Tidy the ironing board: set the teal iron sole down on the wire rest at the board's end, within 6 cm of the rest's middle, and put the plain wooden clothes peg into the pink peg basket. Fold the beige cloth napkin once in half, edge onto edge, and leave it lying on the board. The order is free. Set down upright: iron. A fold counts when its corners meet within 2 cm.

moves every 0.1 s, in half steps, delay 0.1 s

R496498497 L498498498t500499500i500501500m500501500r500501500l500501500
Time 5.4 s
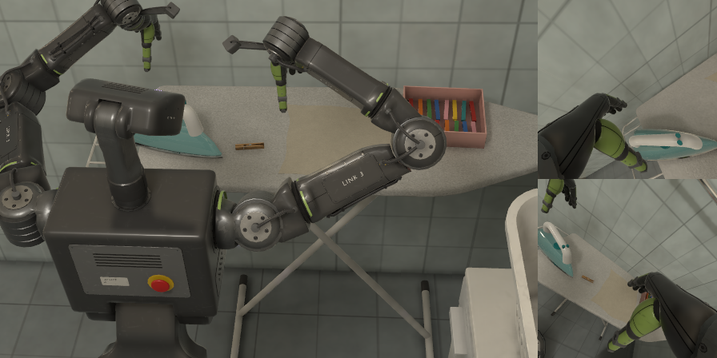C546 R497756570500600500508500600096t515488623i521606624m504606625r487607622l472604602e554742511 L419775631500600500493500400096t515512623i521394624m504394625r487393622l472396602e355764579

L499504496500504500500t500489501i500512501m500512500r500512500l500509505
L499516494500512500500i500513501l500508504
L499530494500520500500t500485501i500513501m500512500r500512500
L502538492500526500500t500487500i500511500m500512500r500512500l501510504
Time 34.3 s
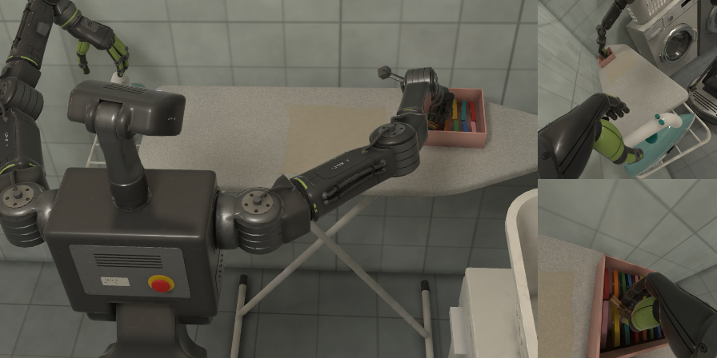C546 R584837630500600500556500583007t515534625i521557626m503555626r487551621l472551610e549773538 L385796641500600496401501512070t515496624i521411626m504411625r488410621l473411609e353768579

hold
hold
R495496497
hold
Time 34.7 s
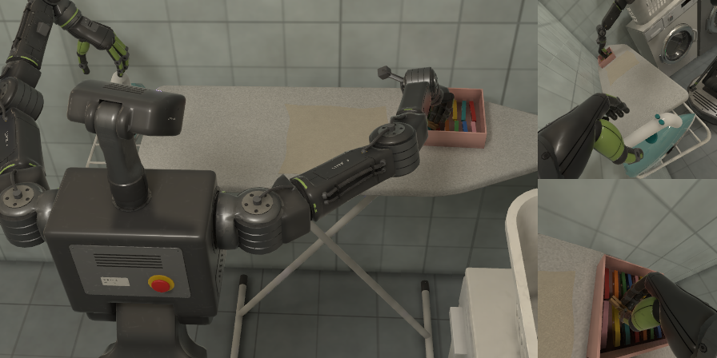C546 R584837630500600500556500583007t515534625i521557626m504555625r488552621l472551610e549773538 L385796641500600496401501512070t515496624i521411626m504411625r488410621l473411609e353768579

hold
hold
Rt500510497i500494498m500497498r499500500
Rt501500500i500499500m500499500r500499500
Rt500498500i500502500m500502500r500502500l500502500
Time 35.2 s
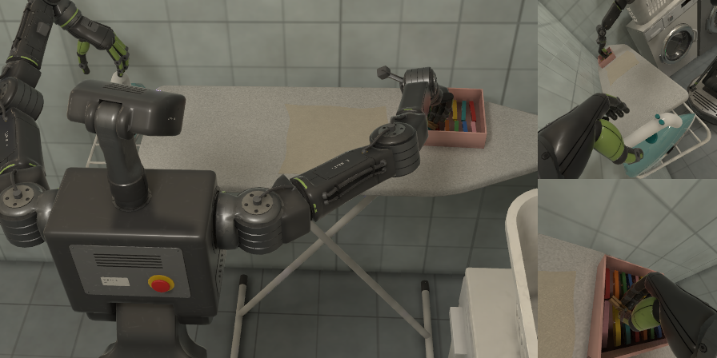C546 R584837630500600500556500583008t515534625i521557626m504555625r487552622l472551610e549773538 L385796641500600496401501512070t515496624i521411626m504411625r488410621l473411609e353768579

Rt500496500i500504500m500504500r500504500l500505500
Rt499491500i500511500m500509500r500517500l500515500
Rt500490500i500511500m500513500r500514500l500516500
Rt500495500i500508500r501509500l500511500
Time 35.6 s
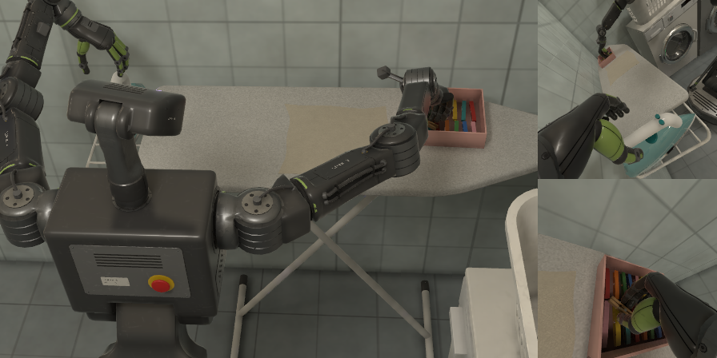C546 R584837630500600500556500583021t515527625i521565626m504561625r487562622l472561610e549773538 L385796641500600496401501512070t515496624i521411626m504411625r488410621l473411609e353768579

Ri500503500r500505500l501508499
hold
Rl500503500
hold
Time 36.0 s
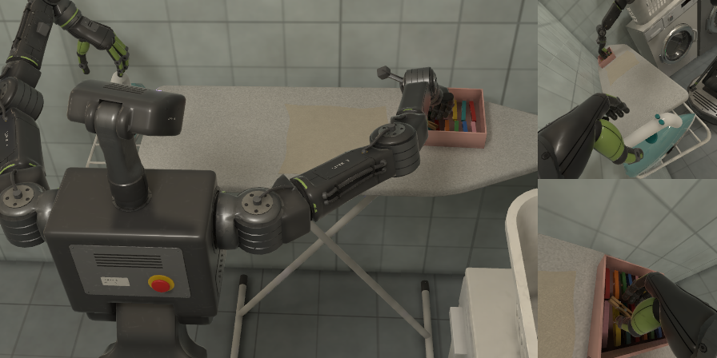C546 R584837630500600500556500583031t515524625i521570626m504570625r488570622l473572609e549773538 L385796641500600496401501512070t515496624i521411626m504411625r488410621l473411609e353768579

hold
R496486497
R496466497
R496446497
R499432496 L497498495502500500500
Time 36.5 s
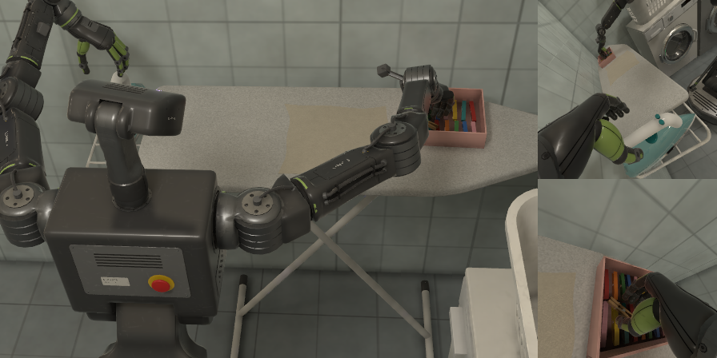C546 R584834630500600500556500583031t515524625i521570626m504570625r488570622l472572610e549771538 L385796641500600496401501512070t515496624i521411626m504411625r488410621l473411609e353768579

R499432496
R496442497
R496462497
hold
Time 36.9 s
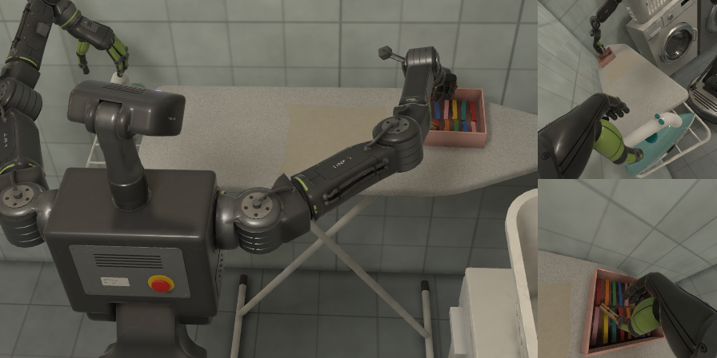C546 R584821630499600500556500583031t515524625i521570626m504570625r488570622l472572610e550767536 L385796641500600497401500512070t515496624i521411626m504411625r488410621l473411609e352769579

R498494498
hold
hold
R472496496500496498500t500490500i500510500m500510500r500511500l500510500e503492496
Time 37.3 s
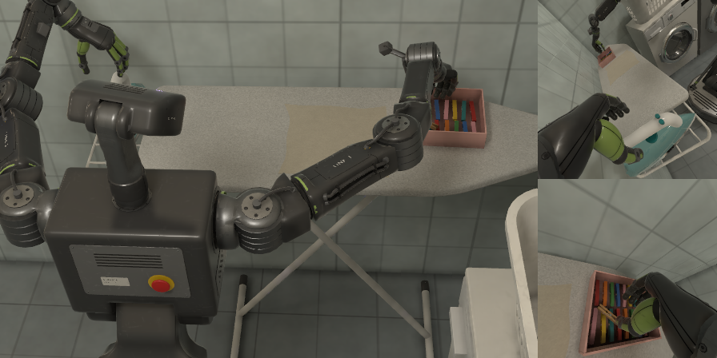C546 R584819630499600500556500583031t515524625i521570626m504570625r488570622l472572610e550766536 L385796641500600497401500512070t515496624i521411626m504411625r488410621l473411609e352769579

R446498495500490498500t500478500i500522500m500517501r500518501l499522498e507488483
R422500493500482500500t500471500i500532500m500532500r500531500l500528494e510490480
R406502490500478500500t500477499i500522499m500526499r500522500l500521493
R398500492500478500500t500485498r500516499
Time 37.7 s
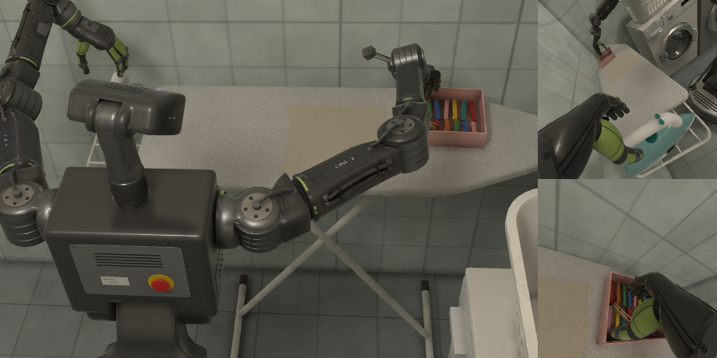C546 R572820630500600500548500588081t515500625i521597626m504594627r487595623l471597606e552764533 L385796641500600497401500512070t515496624i521411626m504411625r488410621l473411609e352769579

R396500491500478500500i500504499r500506499
R396502491502478500500
R396502491502476500500
R396502491500476500500i500501500
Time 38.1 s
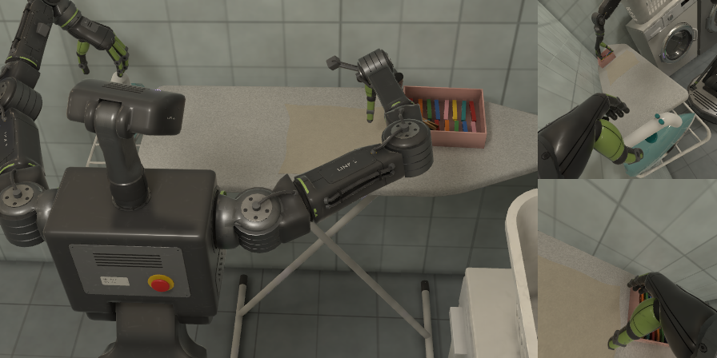C546 R550821628501600501533498594096t515490624i521603625m504604625r487604622l472602604e553763529 L385796641500600497401500512070t515496624i521411626m504411625r488410621l473411609e352769579

R396502491500478502500
R398504492500478502500e487490522
R398510492500478500500
R400522492500484500500
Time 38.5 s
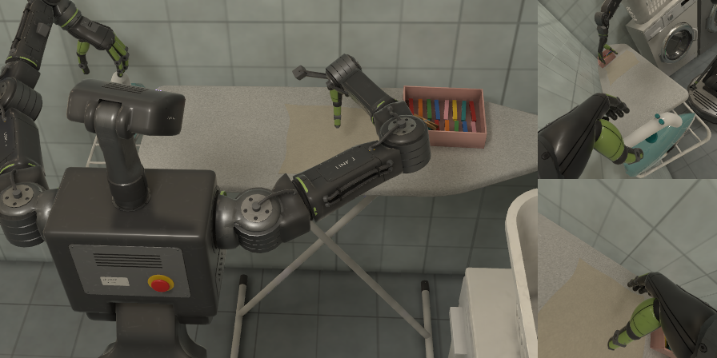C546 R528822627500600501516499599096t515490624i521604625m504604625r487605622l472602604e552762531 L385796641500600497401500512070t515496624i521411626m504411625r488410621l473411609e352769579

R405536493500490500500
R418546494500494500500
R426554493
R448550494
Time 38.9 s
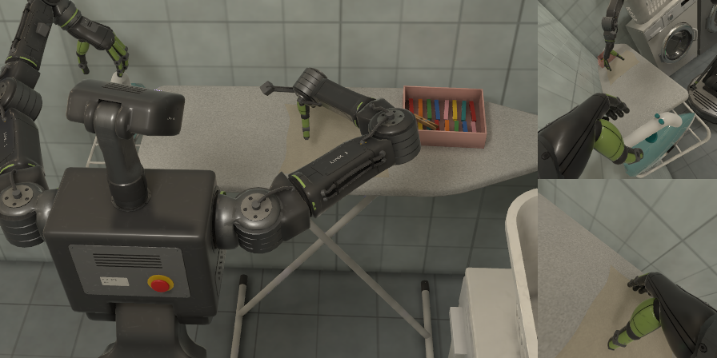C546 R508831626501600501509498600096t515490624i521604625m504604625r487605622l472602604e548764538 L385796641500600497401500512070t515496624i521411626m504411625r488410621l473411609e352769579

R470542496
R486536497
R495530497
R498518498
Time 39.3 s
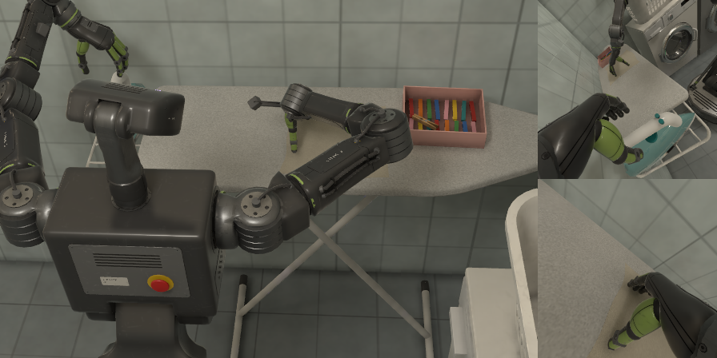C546 R503840626501600501509498600096t515490624i521604625m504604625r487605622l472602604e545768543 L385796641500600497401500512070t515496624i521411626m504411625r488410621l473411609e352769579

hold
hold
R476502499
R453502501
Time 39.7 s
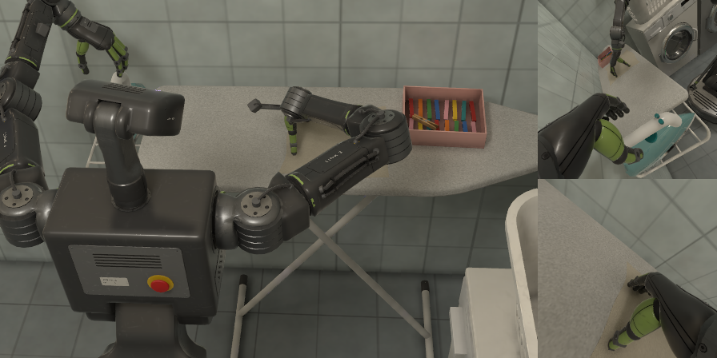C546 R502841626501600501509498600096t514489623i521604625m503604625r487605622l472602604e545769543 L385796641500600497401500512070t515496624i521411626m504411625r488410621l473411609e352769579

R436502502t502501500m501500501e471500535
R434502501t503501501e466500538
R434502501t504501501m502500501e464500538
R445498499t504501501
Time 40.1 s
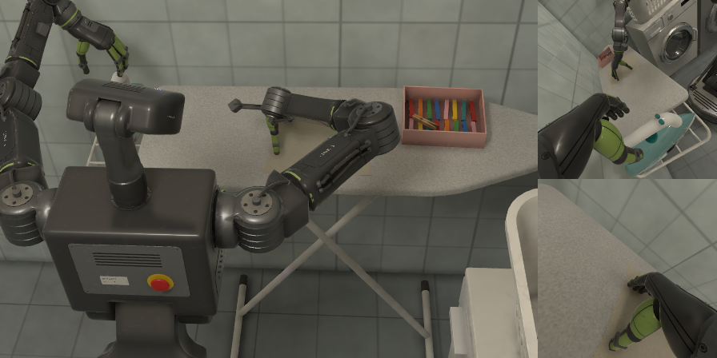C546 R490841627501600502509498600096t513489623i521604625m503605625r487605622l472602604e540768549 L385796641500600497401500512070t515496624i521411626m504411625r488410621l473411609e352768579

R466482497
R486462497t504501500m501499500
R498450498t500499500
R503454496m499500499
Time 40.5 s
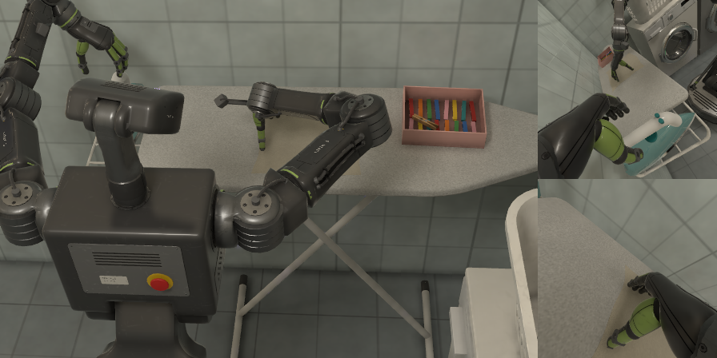C546 R483837628501600502509498600096t517491624i521604625m505604626r487605622l472602604e536767553 L385796641500600497401500512070t515496624i521411626m504411625r488410621l473411609e352769579

R500472498t498499500m499500500
hold
hold
R500498498
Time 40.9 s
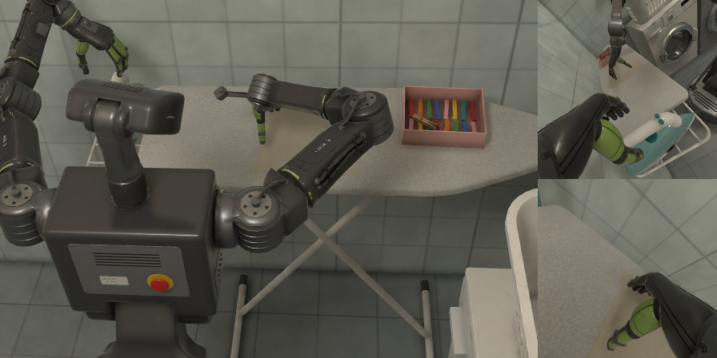C546 R484832627500600502509498600096t516489624i521604625m504604626r487605622l472602604e537764552 L385796641500600497401500512070t515496624i521411626m504411625r488410621l473411609e352769579

hold
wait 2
R502498498
hold
hold
